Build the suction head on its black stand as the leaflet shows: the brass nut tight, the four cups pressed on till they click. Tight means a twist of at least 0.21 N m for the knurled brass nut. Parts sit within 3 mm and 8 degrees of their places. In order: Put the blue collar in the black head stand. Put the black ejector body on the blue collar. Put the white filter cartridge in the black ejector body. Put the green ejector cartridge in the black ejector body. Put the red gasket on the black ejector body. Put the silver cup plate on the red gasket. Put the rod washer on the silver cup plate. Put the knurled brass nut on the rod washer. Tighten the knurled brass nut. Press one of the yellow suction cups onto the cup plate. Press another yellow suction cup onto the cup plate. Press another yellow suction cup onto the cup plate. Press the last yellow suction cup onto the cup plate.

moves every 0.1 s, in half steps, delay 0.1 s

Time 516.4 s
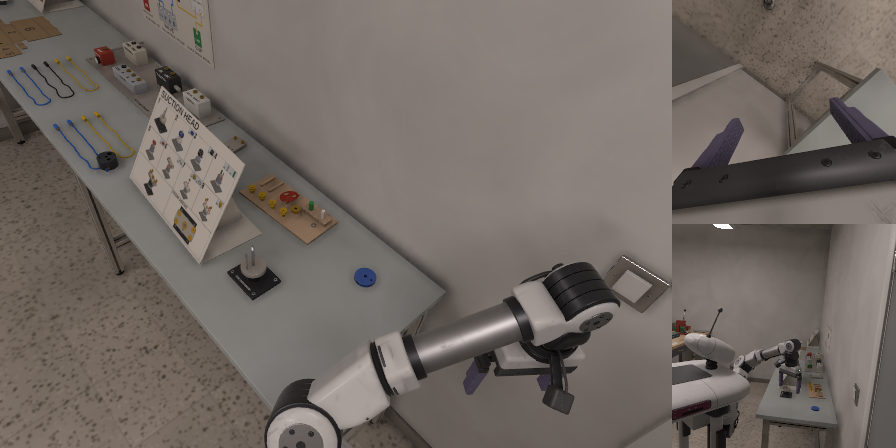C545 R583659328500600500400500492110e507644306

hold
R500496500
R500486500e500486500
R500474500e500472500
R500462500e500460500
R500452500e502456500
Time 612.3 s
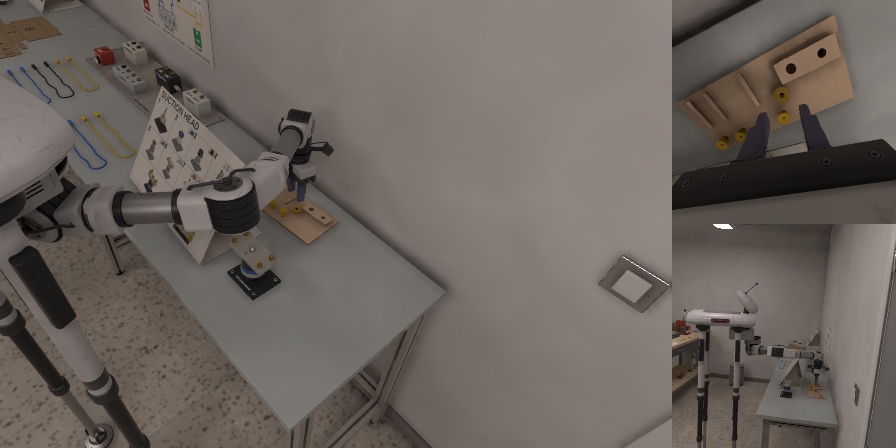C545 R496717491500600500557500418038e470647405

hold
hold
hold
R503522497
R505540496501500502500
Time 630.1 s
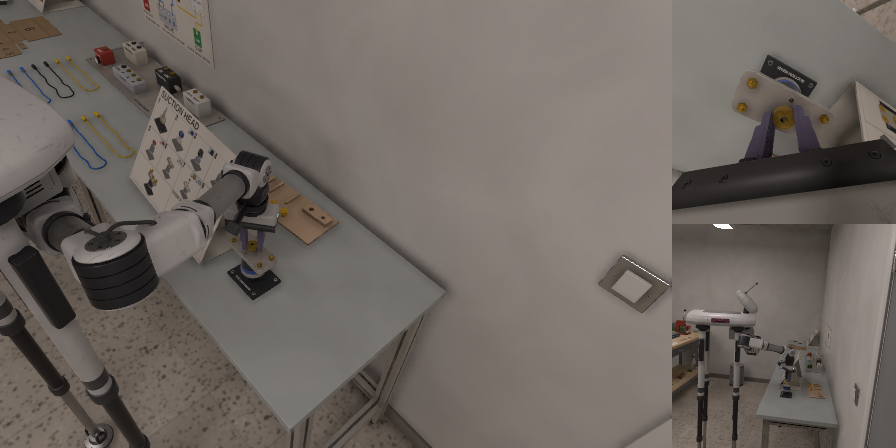C545 R473703430498600500400498509025e440626349

hold
hold
R500500500500500500500
R500500500500492500500
R500500500500454500500
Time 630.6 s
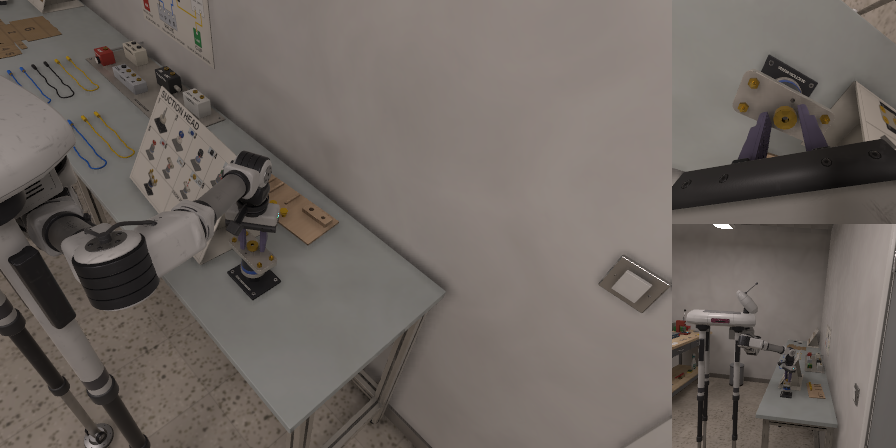C545 R473703430498600499400498509035e440626349

R500500500501410502500
R500500500503388501500
R500500500503384501500e506538487
R498500501502384499500
R500500500502382499500
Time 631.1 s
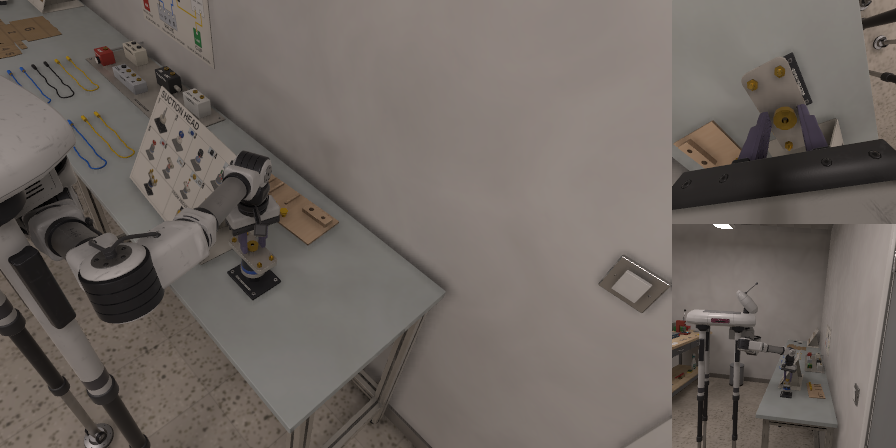C545 R473703430498600499427498432035e442634347

R500500500501382502500
R500500500501384502500
R500500500503384501500
R500502500503384501500e504534494
R500502500503382501500
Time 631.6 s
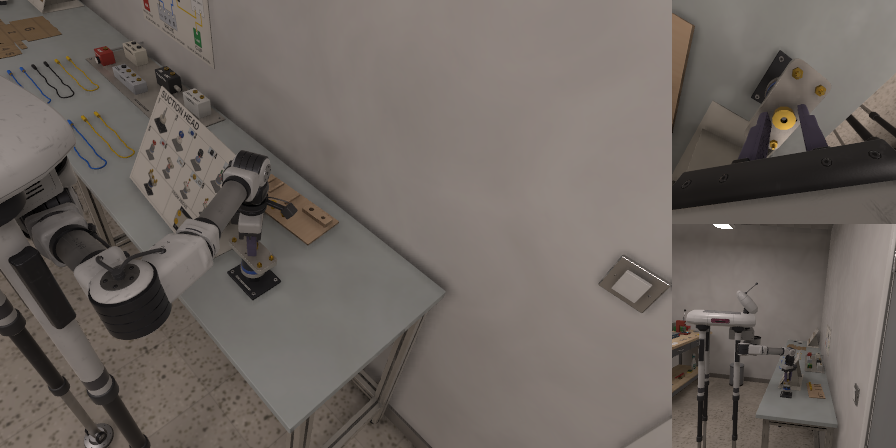C545 R473703430499600499523500403035e443642346

R501500502503382501500
R500500500502384499500
R500500500502384499500
R500500500503384501500
R500500500501390502465
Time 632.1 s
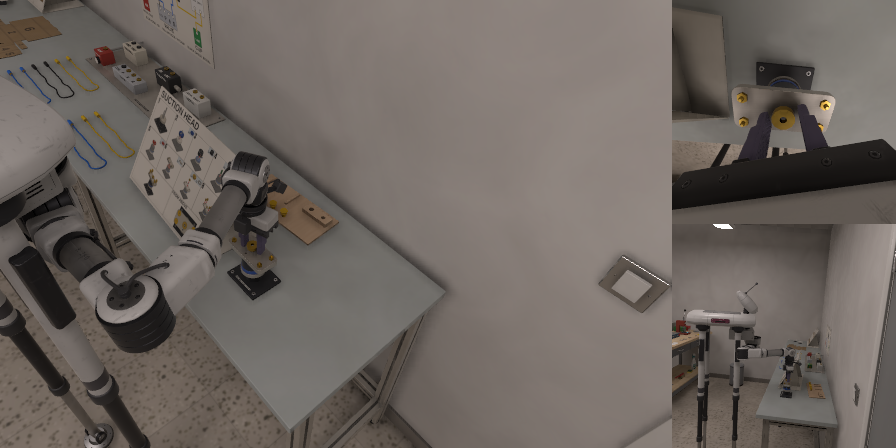C545 R473703430500600500593500462035e444647345

R500500500500430500500
R498500501500472500500
hold
hold
hold
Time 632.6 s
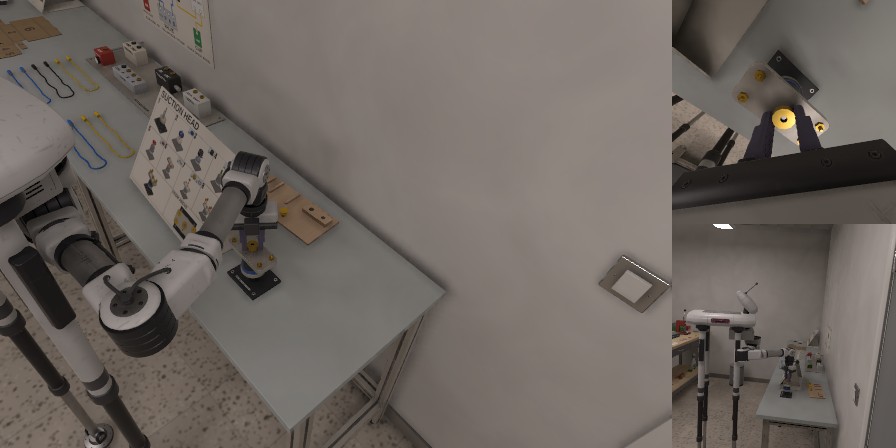C545 R473703430499600500599501514026e444649345

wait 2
R502500499500508500500
R502500499500548500500
R502500499499590498500e497488499
R502500499497612499500
R502500499497616499500
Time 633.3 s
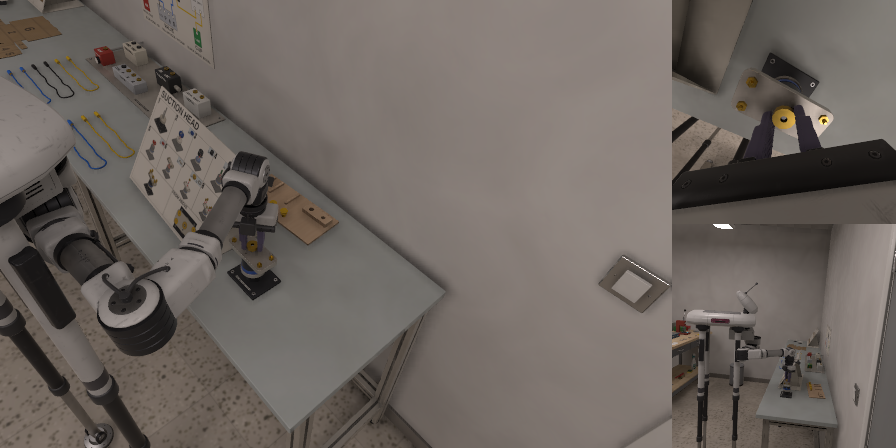C545 R473703430499600500598501482026e444648345

R502500499497618499500
R502500499497618499500
R502500499497618499500
R502500499497618497500e497476503
R502500499497616497500
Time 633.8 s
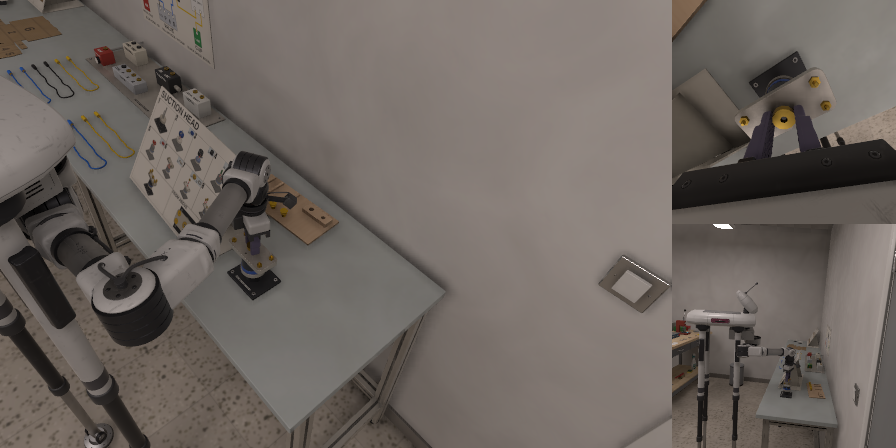C545 R473703430498600500533500406026e443641346

R502500499497616499500
R502500499496618500500
R502500499496618500500
R502500499496616500500
R502500499496616500500
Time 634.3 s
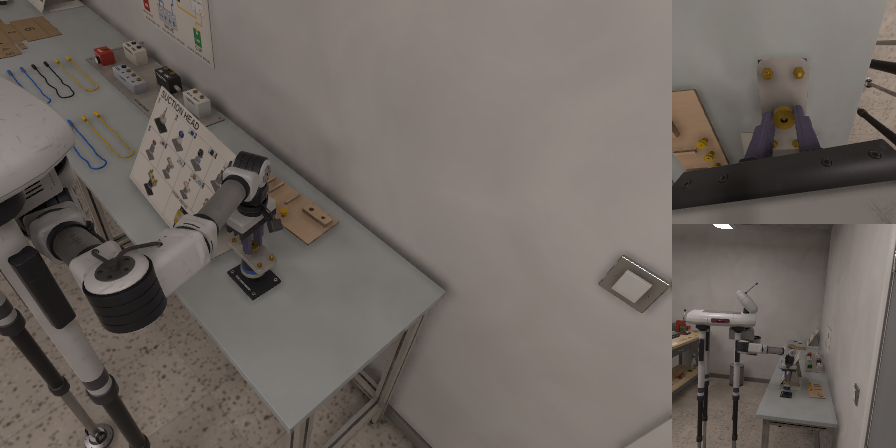C545 R473703430499600500427499432025e441632347

R502500499496618500500e495468510
R502500499497610499500
R502500499498570501500
R502500499498528501500
hold
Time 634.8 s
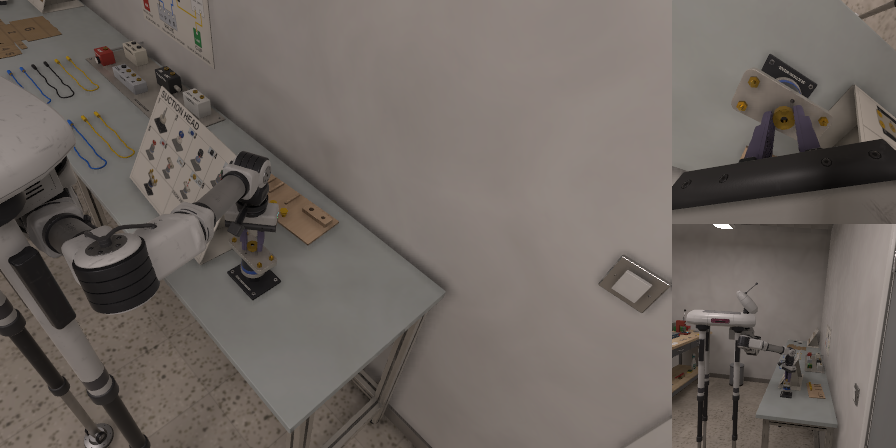C545 R473704430498600500400498507025e440627349

hold
R502500499500498500510
hold
hold
hold
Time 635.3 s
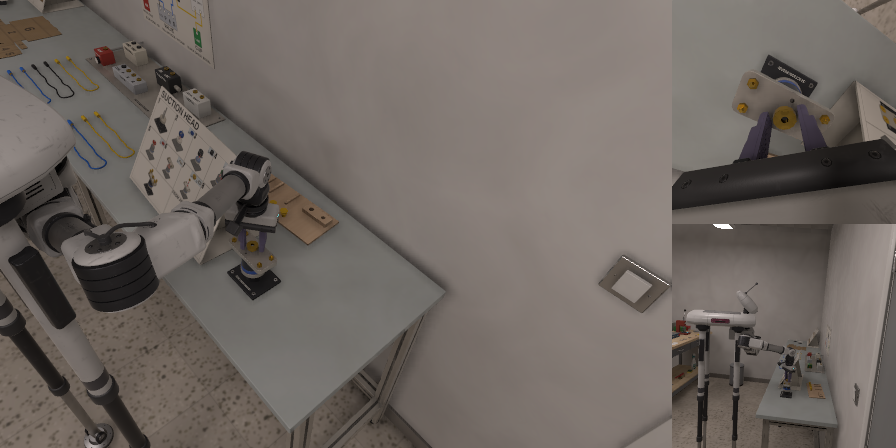C545 R473704430498600500400498509035e440626349

R498500501500492500500
R498500501500454500500
R500500500501410502500
R502500499503388501500
R500500500503384501500
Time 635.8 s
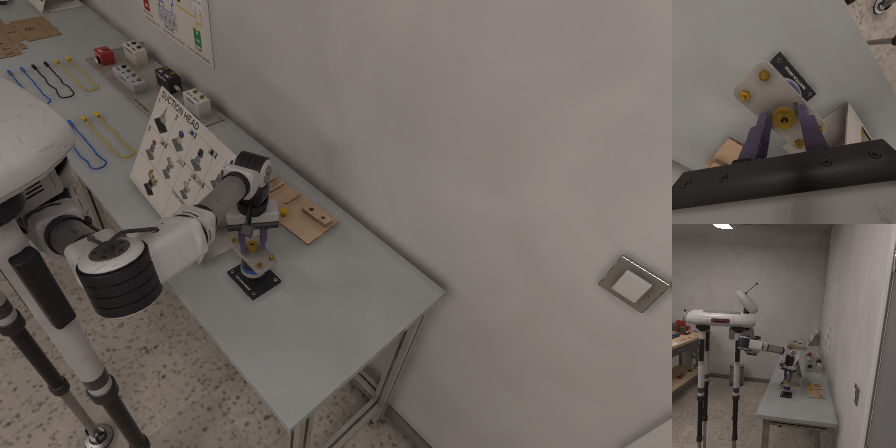C545 R473704430498600499409498458035e441631348

R500500500502382499500e508538493
R501500502502382499500
R500502500501384502500
R500500500501384502500
R500500500503382501500
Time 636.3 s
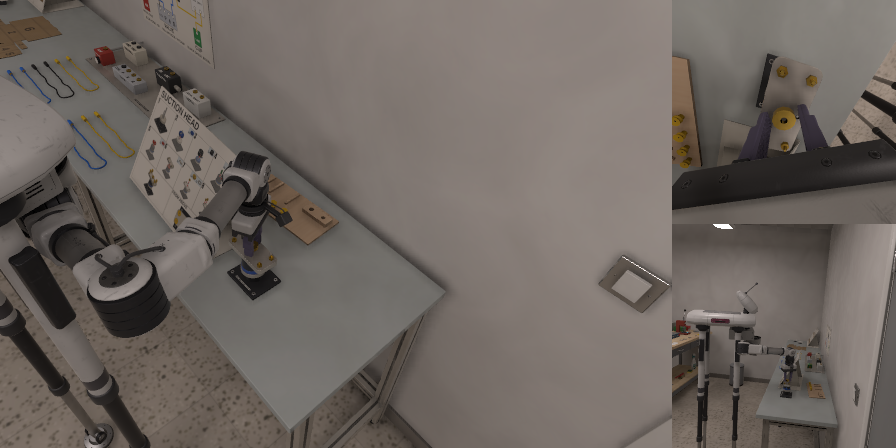C545 R473704430499600499492499400035e443639347

R500500500503382501500
R500500500503384501500
R500500500503384501500
R500500500503384501500
R500502500503382501500
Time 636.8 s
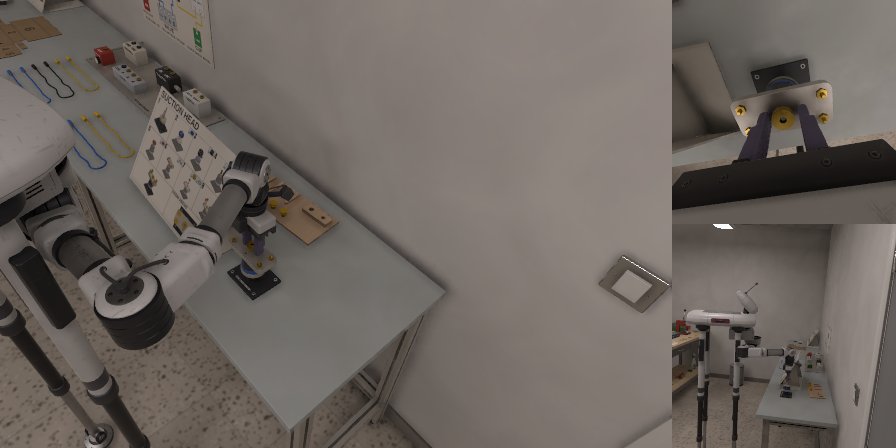C545 R473703430499600500576501435035e443644346

R500500500502382499500
R500500500502390499465e505528502
R498500501500430500500
hold
R500500500500496500500
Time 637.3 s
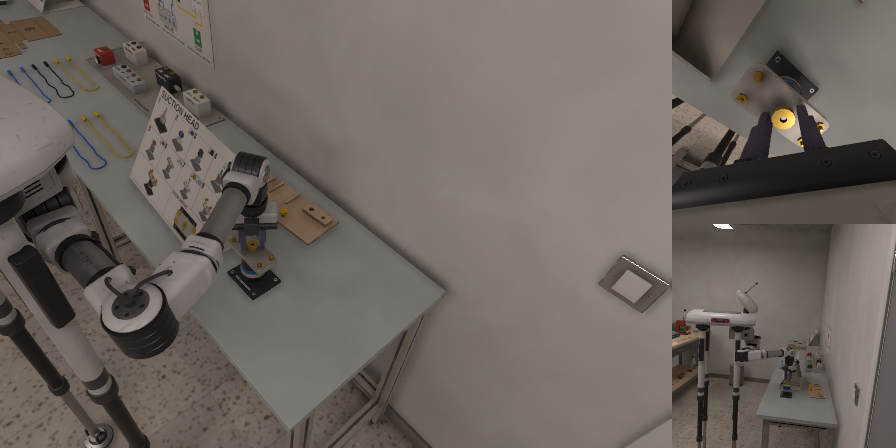C545 R473703430499600500599501514027e444650345

hold
hold
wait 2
R502500499500508500500
R502500499500548500500
R502500499498590501500
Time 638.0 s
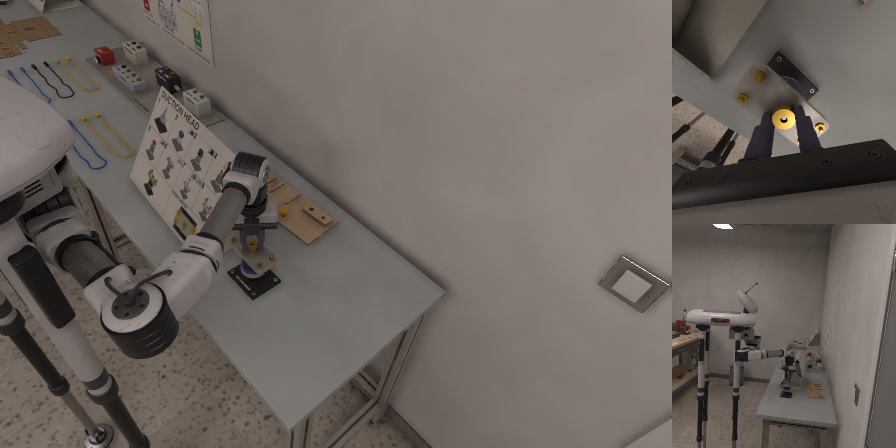C545 R473703430499600500600501509026e444650345

R502500499497612499500
R502500499497618499500
R502500499497618499500
R502500499497618499500
R502500499497618499500
